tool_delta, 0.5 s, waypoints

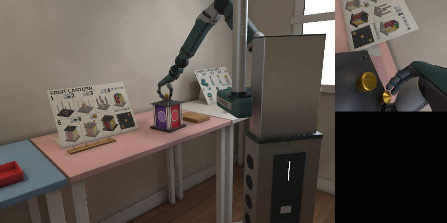R -20 268 1456, 8 98 20, -93 0 37, 29, tips 15 25 124, 21 69 125, 4 69 125. Base. Camera 437, -1 24 97, 100 4 0

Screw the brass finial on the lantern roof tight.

R501500501499495493501t500500500i500500500m500500500 B500500500
